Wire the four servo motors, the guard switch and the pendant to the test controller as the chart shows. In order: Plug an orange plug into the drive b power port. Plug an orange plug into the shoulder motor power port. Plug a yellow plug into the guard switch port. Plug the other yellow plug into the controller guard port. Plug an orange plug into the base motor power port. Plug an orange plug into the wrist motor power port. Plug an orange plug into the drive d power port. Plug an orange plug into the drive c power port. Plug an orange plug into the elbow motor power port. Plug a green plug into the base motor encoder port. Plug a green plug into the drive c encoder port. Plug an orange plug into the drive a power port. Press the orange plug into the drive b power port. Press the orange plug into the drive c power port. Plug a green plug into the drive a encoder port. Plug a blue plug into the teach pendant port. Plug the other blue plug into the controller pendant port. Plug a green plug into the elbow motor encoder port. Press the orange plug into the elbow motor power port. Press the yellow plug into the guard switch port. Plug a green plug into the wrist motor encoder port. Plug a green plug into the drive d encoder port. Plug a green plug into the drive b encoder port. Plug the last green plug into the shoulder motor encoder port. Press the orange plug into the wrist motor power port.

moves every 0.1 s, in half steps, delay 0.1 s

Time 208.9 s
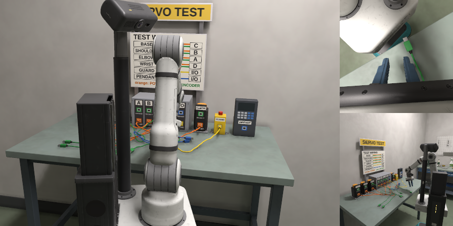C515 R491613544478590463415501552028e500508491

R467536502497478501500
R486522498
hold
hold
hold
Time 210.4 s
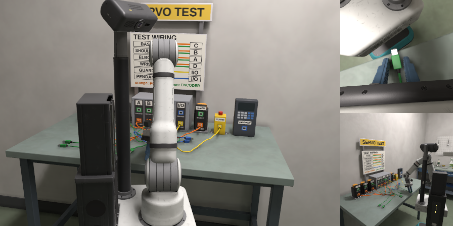C515 R482629540482589459408500540028e497511501

R500500500
hold
R500500500502500501472
R500500500
R500500500500500500500
hold
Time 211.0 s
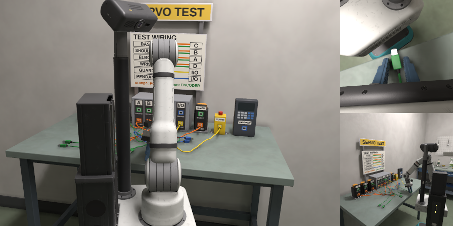C515 R482629540482590460408500540026e497511501

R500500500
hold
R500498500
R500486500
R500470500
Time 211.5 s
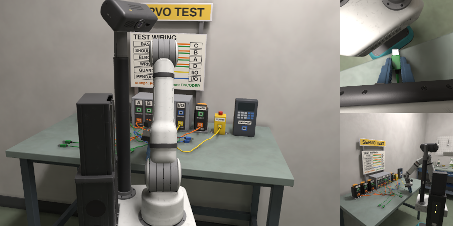C515 R481629540482590459408500540016e497511501

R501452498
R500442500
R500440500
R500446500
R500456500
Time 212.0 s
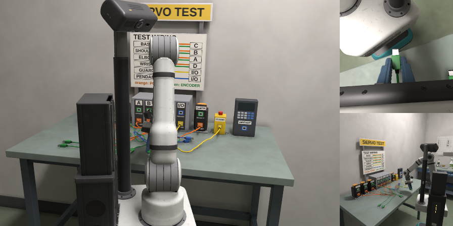C515 R482617540482590459408500540017e497509493

R500468500
R500482500
hold
hold
hold
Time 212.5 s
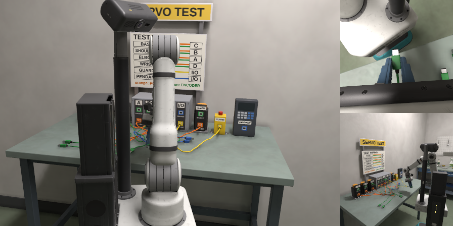C515 R482610540482590459408500540016e497508488

R494480509500504500500
R488460519500510500500
R480440535502524501500
R471428551502540501500
R467424566501558498500
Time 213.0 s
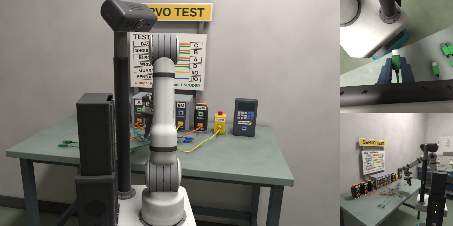C515 R478601545477590462414500551016e497507487

R465428576501568498500
R463438586503576499500
R464448589503580499500
R466460590503582499500
R468468591501580498500
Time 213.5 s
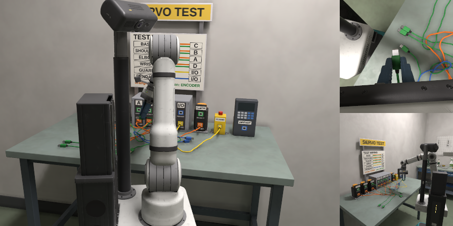C515 R467584570460591487468500595016e497508488

R470476591501580498500
R472484590501582498500
R475490589501582498500
R477496590501582498500
R476502592501582496500
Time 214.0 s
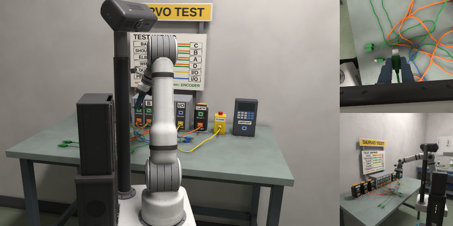C515 R461580592462592512531501595016e496509493

R478508592501582496500
R479514595501580498500
R482520598498580499500
R485528602498580499500
R487536602499580497500
